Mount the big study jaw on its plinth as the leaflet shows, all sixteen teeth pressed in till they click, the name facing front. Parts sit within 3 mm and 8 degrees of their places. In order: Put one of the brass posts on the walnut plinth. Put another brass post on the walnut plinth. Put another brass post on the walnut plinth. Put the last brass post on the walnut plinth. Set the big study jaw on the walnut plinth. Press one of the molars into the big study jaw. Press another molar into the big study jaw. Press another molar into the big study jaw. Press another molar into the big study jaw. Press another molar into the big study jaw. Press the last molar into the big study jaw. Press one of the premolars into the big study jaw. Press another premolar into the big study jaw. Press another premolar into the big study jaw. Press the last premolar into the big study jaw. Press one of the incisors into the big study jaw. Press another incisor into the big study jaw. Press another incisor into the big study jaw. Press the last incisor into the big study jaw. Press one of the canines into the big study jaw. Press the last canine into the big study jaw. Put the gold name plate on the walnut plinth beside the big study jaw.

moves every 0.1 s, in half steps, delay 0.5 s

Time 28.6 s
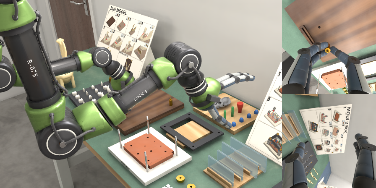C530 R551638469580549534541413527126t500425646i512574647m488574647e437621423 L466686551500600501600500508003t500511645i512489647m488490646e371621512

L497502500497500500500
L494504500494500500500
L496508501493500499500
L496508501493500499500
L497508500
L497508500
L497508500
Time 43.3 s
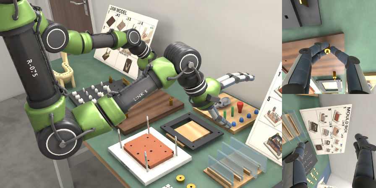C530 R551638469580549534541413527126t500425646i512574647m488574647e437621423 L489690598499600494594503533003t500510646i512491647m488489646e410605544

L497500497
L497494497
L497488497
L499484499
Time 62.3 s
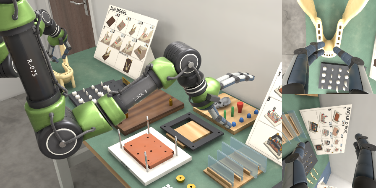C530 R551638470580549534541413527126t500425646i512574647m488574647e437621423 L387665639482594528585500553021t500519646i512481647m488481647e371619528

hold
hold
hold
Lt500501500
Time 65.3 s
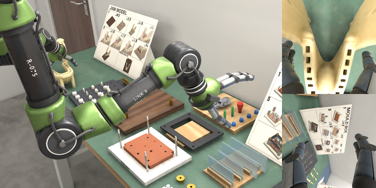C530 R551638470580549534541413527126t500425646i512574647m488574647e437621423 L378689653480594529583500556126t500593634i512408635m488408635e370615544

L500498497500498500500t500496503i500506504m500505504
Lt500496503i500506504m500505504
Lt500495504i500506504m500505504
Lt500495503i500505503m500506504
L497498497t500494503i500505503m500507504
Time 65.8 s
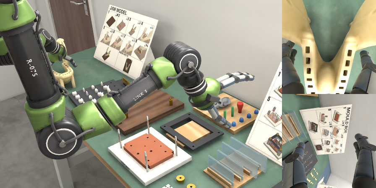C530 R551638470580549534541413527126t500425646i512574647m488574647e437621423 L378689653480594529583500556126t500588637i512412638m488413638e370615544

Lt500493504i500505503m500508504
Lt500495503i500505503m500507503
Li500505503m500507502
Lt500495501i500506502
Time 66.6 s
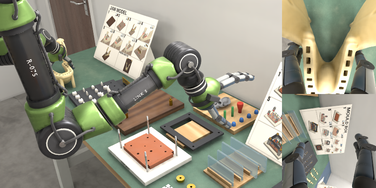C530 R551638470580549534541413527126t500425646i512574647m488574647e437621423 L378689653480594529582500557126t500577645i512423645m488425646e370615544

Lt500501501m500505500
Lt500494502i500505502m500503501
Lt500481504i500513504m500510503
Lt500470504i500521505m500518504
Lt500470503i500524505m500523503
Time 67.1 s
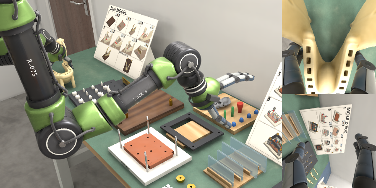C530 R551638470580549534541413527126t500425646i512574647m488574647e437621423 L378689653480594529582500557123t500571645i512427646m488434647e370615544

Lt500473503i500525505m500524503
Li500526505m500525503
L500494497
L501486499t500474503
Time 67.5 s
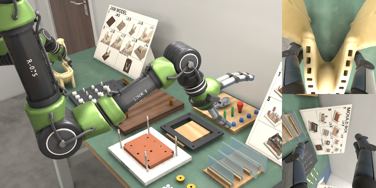C530 R551638470580549534541413527126t500425646i512574647m488574647e437621423 L378689653480594529582500557120t500568647i512428647m488434647e370615544

L501474499
L501462499
L507450493503502500500
L515438484503504500500
L535432470500508500500
L554434455500514500500
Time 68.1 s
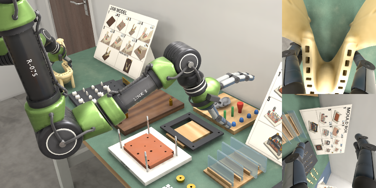C530 R551638470580549534541413527126t500425646i512574647m488574647e437621423 L378689653480594528582501557118t500566646i512428647m488435647e370615544

L574440438500526500500
L588448426500536500500
L593454421500544500500
L593460418500546500500
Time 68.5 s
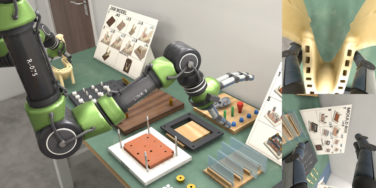C530 R551638470580549534541413527126t500425646i512574647m488574647e437621423 L380681652480593530583500556118t500567646i512428647m488435647e371616540

L593468418500548500500
L592476416500548500500
L595480416500550500500
L598480416499550499500
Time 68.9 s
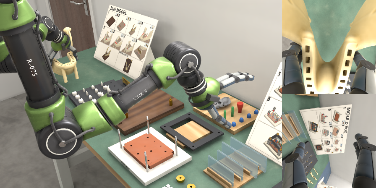C530 R551638470580549534541413527126t500425646i512574647m488574647e437621423 L391672644484594532589500545118t500566646i512428647m488435647e372618533

L599480415499548499500
L600480416499548499500
L599482415499548499500
L600484416500550500500
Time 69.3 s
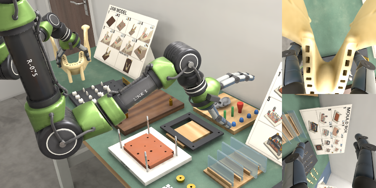C530 R551638470580549534541413527126t500425646i512574647m488574647e437621423 L409667629493593535599501516118t500566646i512429647m488435647e372620523

L600486419500550500500
L601488422499550499500
L601492422499548499500
L602496421499548499500
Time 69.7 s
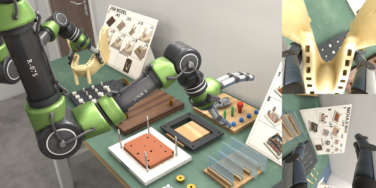C530 R551638470580549534541413527126t500425646i512574647m488574647e437621423 L423664617502593535600501491117t500566646i512429647m488435647e372620520

L599500418499548499500
L596502415499548499500
L595506416499548499500
L592508419500546497500
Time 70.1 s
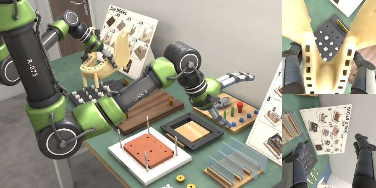C530 R551638469580549534541413527126t500425646i512574647m488574647e437621423 L443662602513594533592501460117t500566646i512429647m488435647e374620519

L586514425500540497500
L577516432499530499500
L566520444500522500500
L554522455500514500500
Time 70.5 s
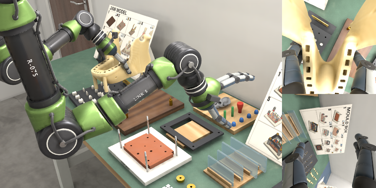C530 R551638469580549534541413527126t500425646i512574647m488574647e437621423 L460662589521594528577501437117t500566646i512429647m488435647e378620521

L538526467
L525526477499504499500
L512524484
L504518493
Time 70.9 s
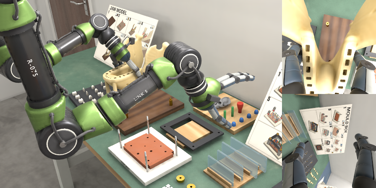C530 R551639469580549534541413527126t500425646i512574647m488574647e437621423 L473665578527594523563501422117t500566646i512429647m488435647e382619523

L500512497
hold
hold
hold
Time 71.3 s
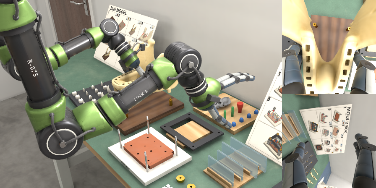C530 R551639469580549534541413527126t500425646i512574647m488574647e437621423 L482670571528594521558501418117t500566646i512429647m488435647e386618524

Lt500475503i500525505
hold
hold
hold
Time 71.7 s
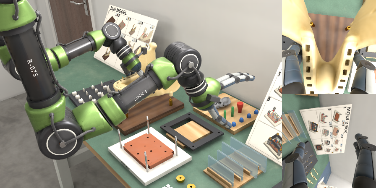C530 R551638469580549534541413527126t500425646i512574647m488574647e437621423 L482672571528594520558501418117t500566646i512429647m488435647e386618524

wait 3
L494500497503500500500
L491504494504500499500
L491506494
L496506496
L499504499
L497504500
L497504500
L496504499
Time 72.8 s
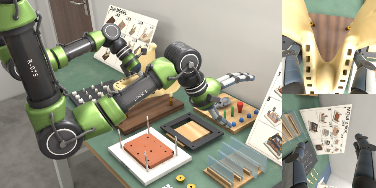C530 R551639469580549534541413527126t500425646i512574647m488574647e437621423 L482673570528593522558501418117t500566646i512429647m488435647e385619523

L497504497
hold
L497504497
hold
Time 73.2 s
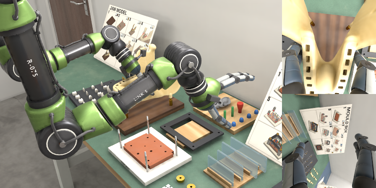C530 R551638469580549534541413527126t500425646i512574647m488574647e437621423 L481674570529593522558502418117t500566646i512429647m488435647e385619523

L499506499
hold
hold
L496504499
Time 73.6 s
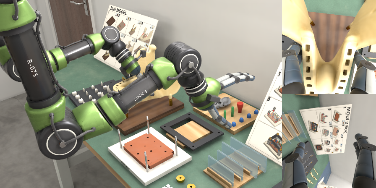C530 R551638469580549534541413527126t500425646i512574647m488574647e437621423 L481675570529593522558502418117t500566646i512429647m488435647e385619523

hold
hold
L496500499
L496496499
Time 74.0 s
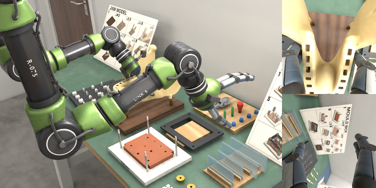C530 R551638469580549534541413527126t500425646i512574647m488574647e437621423 L481675570529593523558502418117t500566646i512429647m488435647e385619523

L496492499
L499486499
L499480499
L499478499
hold
L497490497
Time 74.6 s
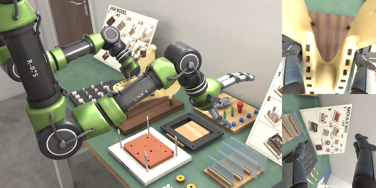C530 R551639469580549534541413527126t500425646i512574647m488574647e437621423 L481675570528593522558502418117t500567646i512429647m488435647e385619523

L499494499
hold
hold
hold
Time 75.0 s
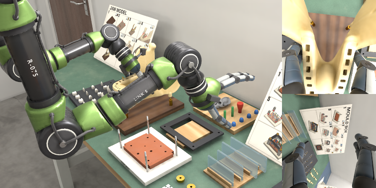C530 R551638469580549534541413527126t500425646i512574647m488574647e437621423 L481672570529593522558502418117t500567646i512429647m488435647e385619523

L499502499501500499500
L500508497
L500510497
L499508499
L500506500
hold
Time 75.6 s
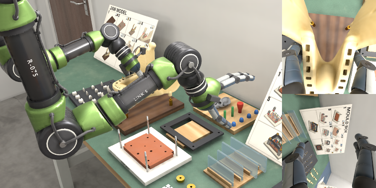C530 R551639469580549534541413527126t500425646i512574647m488574647e437621423 L481672570529593522558502418117t500567646i512429647m488435647e385619523

L499504499
L499504499
hold
L496504499
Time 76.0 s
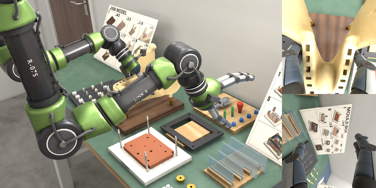C530 R551638469580549534541413527126t500425646i512574647m488574647e437621423 L482674570529593523558502418117t500567646i512429647m488435647e385619523

Lt500476503i500525505m500525503
hold
L499504499
hold
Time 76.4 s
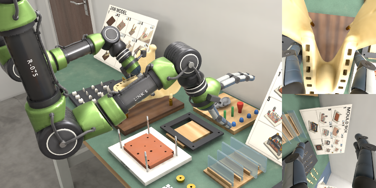C530 R551638469580549534541413527126t500425646i512574647m488574647e437621423 L482675570529593523558502418117t500567646i512429647m488435647e385619523

hold
hold
L496500499
L496496499
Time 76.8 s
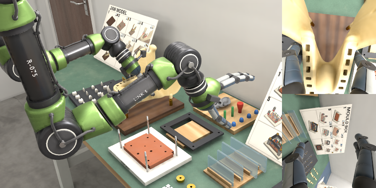C530 R551638469580549534541413527126t500425646i512574647m488574647e437621423 L482675570529593523558502418117t500567646i512430647m488436647e385619523

L496492499
L497486497
L499482499
L499480499
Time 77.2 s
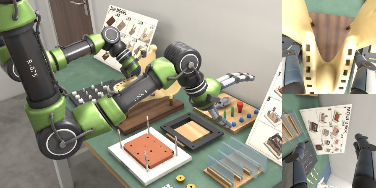C530 R551638469580549534541413527126t500425646i512574647m488574647e437621423 L482675570529593523558502418117t500567646i512430647m488436647e385619523

L499484499
L499488499
L499492499
hold
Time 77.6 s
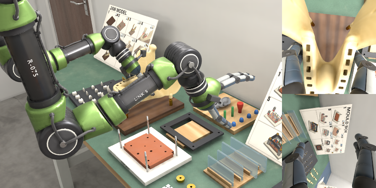C530 R551639469580549534541413527126t500425646i512574647m488574647e437621423 L482674570529593523558502418117t500567646i512430647m488436647e385619523

hold
hold
L497502500
L496508499501498499500
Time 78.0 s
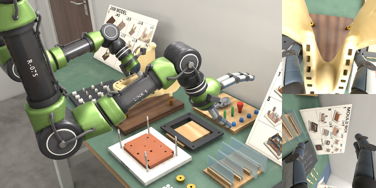C530 R551638469580549534541413527126t500425646i512574647m488574647e437621423 L482672570529593523558502418117t500567646i512430647m488436647e385619523

L497510500
L496508499
L497504500
L497504500
L497504500
hold
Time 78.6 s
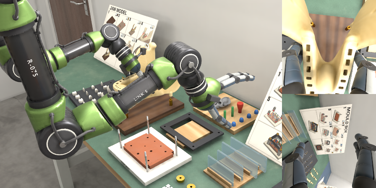C530 R551638469580549534541413527126t500425646i512574647m488574647e437621423 L482673570529593523558502419117t500567646i512430647m488436647e385619522

L499502499
L499502499
hold
L497500497
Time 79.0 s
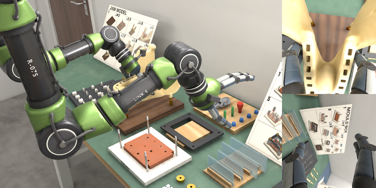C530 R551638469580549534541413527126t500425646i512574647m488574647e437621423 L481674570529593523558502419117t500567646i512430647m488436647e384619522

hold
hold
hold
L497500500
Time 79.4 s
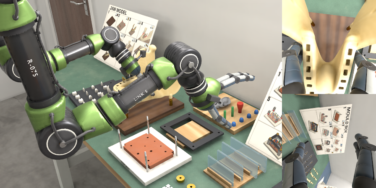C530 R551638469580549534541413527126t500425646i512574647m488574647e437621423 L481675570529593523558502419117t500567646i512430647m488436647e385619522

L497504500
L499504499
L499502499
hold
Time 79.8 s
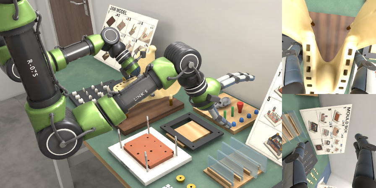C530 R551639469580549534541413527126t500425646i512574647m488574647e437621423 L481676570529593523558502419117t500567646i512430647m488436647e384619522

hold
hold
L499500499t500487503i500511503m500512502
Lt500499500i500500501m500500501
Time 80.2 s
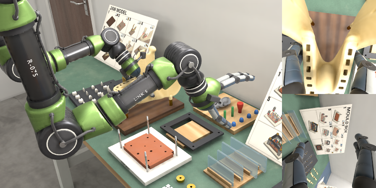C530 R551638469580549534541413527126t500425646i512574647m488574647e437621423 L481676570529593523558502419117t500567646i512430647m488436647e384619522

L499498499t500501500i500498500m500498500
Lt500503500i500498499m500498500
Lt500504500i500497498m500497500
L497498500t500509499i500492496m500491498
Lt500516493i500484490m500482492
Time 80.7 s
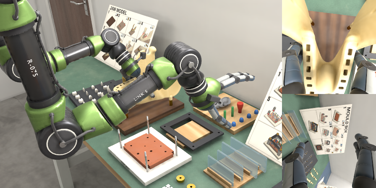C530 R551638469580549534541413527126t500425646i512574647m488574647e437621423 L481677570529593523558502419119t500568645i512429647m488435647e385619522

Lt500520489i500479488m500478488
Lt500515490i500486491
Li500494495
Li500500499m500496497
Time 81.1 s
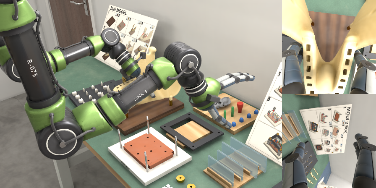C530 R551638469580549534541413527126t500425646i512574647m488574647e437621423 L481677570529593523558502419126t500573645i512425646m488430647e384619522

hold
hold
hold
L499498499
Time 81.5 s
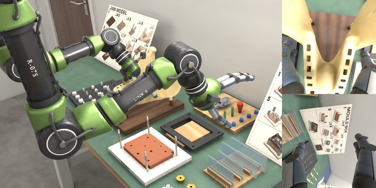C530 R551639469580549534541413527126t500425646i512574647m488574647e437621423 L481677570529593523558502419126t500591635i512408635m488411637e384619522

L499496499
L497490497
L493480496
L486468492
L479456488
L476448485
L476444485
L477446483
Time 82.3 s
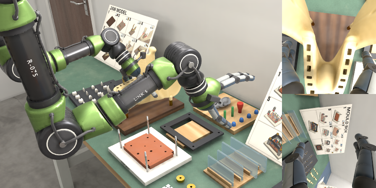C530 R551639469580549534541413527126t500425646i512574647m488574647e437621423 L481676570529593523558502419126t500593634i512408635m488408635e384619522

L479452485
L483460486
L486470489
L490480493
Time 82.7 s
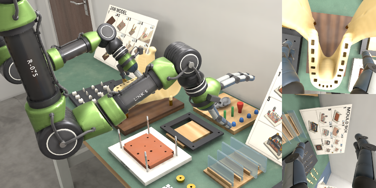C530 R551638469580549534541413527126t500425646i512574647m488574647e437621423 L478669568529593523558502419126t500593634i512408635m488408635e381620520

hold
hold
hold
hold
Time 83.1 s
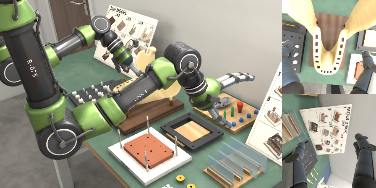C530 R551638469580549534541413527126t500425646i512574647m488574647e437621423 L475661566529593523558502419126t500593634i512408635m488408635e378620518

Lt500499501i500501501m500501501
Lt500495504i500505504m500505504
Lt500489508i500511508m500511508
Lt500485510i500515510m500515510
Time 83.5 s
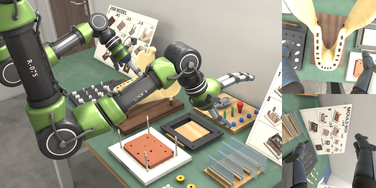C530 R551638469580549534541413527126t500425646i512574647m488574647e437621423 L474659565529593523558502419126t500593634i512408635m488408635e378620518

Lt500486508i500514508m500514508
Lt500491505
hold
Li500502501
hold
L490498502t500491500i500510501m500510501
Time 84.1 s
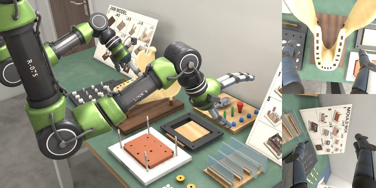C530 R551638469580549534541413527126t500425646i512574647m488574647e437621423 L474659565529593523558502419126t500581642i512419643m488419643e378620518

L479496507t500488500i500513501m500513501
L459494516499498504500t500489500i500512500m500512500
L441494526496494507500t500489499i500510499m500510499
L423496537492488511500t500489499i500510499m500510499
L405500547487482513500t500489500i500511500m500511500
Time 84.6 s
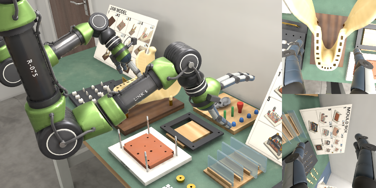C530 R551638469580549534541413527126t500425646i512574647m488574647e437621423 L474659565529593523558502419126t500575645i512426646m488426646e378620518

L393508553485480516500t500488500i500512500m500512500
L388518553483478517500t500487500i500513500m500513500
L388532547482476519500t500488500i500512500m500512500
L390546544481476520500t500488500i500512500m500512500
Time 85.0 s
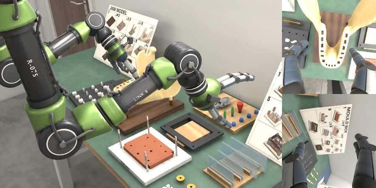C530 R551639469580549534541413527126t500425646i512574647m488574647e437621423 L469659568528593523559502419104t500562646i512440647m488440647e376620517

L399558538482478519500t500488500i500512500m500512500
L411566534483480517500t500488500i500512500m500512500
L430570527485482513500t500488500i500512500m500512500
L448570516486484512500t500488500i500512500m500512500
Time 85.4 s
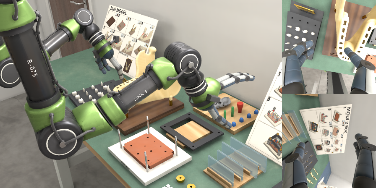C530 R551638469580549534541413527126t500425646i512574647m488574647e437621423 L450661577517597516569501427072t500545645i512456646m488456646e373621517

L466566509490488507500i500508500m500508500
L480558503494492506500t500496499i500503499m500503499
L490544502t500497500i500503500m500503500
L494530500t500498500i500502500
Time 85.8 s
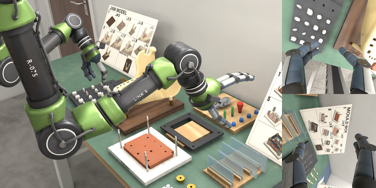C530 R551638469580549534541413527126t500425646i512574647m488574647e437621423 L434671583505600507577500436045t500531646i512469647m488469647e373621518

L497518500t500494498i500505499m500504499
L499510499t500499500i500501500m500500501
Lt500496499i500503499m500503499
L499502499t500501502i500501501m500501501
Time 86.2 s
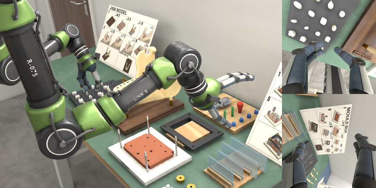C530 R551638469580549534541413527126t500425646i512574647m488574647e437621423 L428681585501600501581500441027t500522645i512478646m488478646e373620519

Lt500499500i500502500m500502499
Lt500501501i500500501m500501501
Lt500501500
hold
